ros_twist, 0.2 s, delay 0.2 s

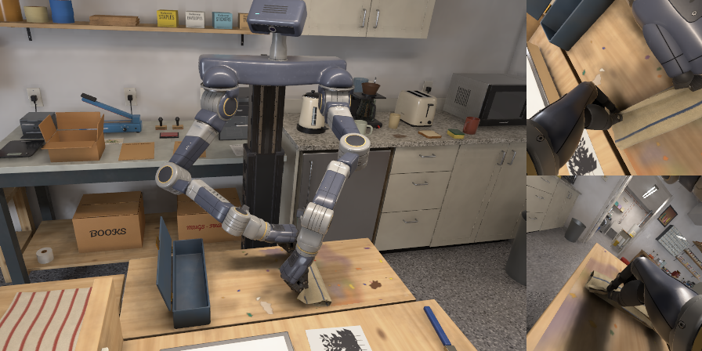R 417 -8 42, 0 43 -90, 1 90 43, 0, tips 12 39 125, 20 49 125, 6 45 63, -10 43 56, -22 42 51. L 578 -30 42, 1 44 -90, 1 90 44, 0, tips 17 -41 125, 16 -52 126, 6 -45 63, -10 -43 56, -22 -42 51. Base. Camera 1336 -342 777, -87 21 -44, 21 98 5

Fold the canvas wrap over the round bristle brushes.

right_twist: {linear: {x: 0.000, y: 0.003, z: 0.002}, angular: {x: 0.02, y: -0.01, z: 0.00}}
right_gripper: {position: 0.000}
right_thumb: {thumb_x: 0.000, thumb_y: 0.000, thumb_z: 0.000}
right_index: {index_x: 0.000, index_y: 0.000, index_z: 0.000}
right_middle: {middle_x: 0.000, middle_y: 0.000, middle_z: 0.000}
right_ring: {ring_x: 0.000, ring_y: 0.000, ring_z: 0.000}
right_little: {little_x: 0.000, little_y: 0.000, little_z: 0.000}
left_twist: {linear: {x: 0.000, y: 0.000, z: 0.000}, angular: {x: 0.00, y: 0.00, z: 0.00}}
left_gripper: {position: 0.000}
left_thumb: {thumb_x: 0.000, thumb_y: 0.000, thumb_z: 0.000}
left_index: {index_x: 0.000, index_y: 0.000, index_z: 0.000}
left_middle: {middle_x: 0.000, middle_y: 0.000, middle_z: 0.000}
left_ring: {ring_x: 0.000, ring_y: 0.000, ring_z: 0.000}
left_little: {little_x: 0.000, little_y: 0.000, little_z: 0.000}
cmd_vel: {linear: {x: 0.000, y: 0.000}, angular: {z: 0.00}}
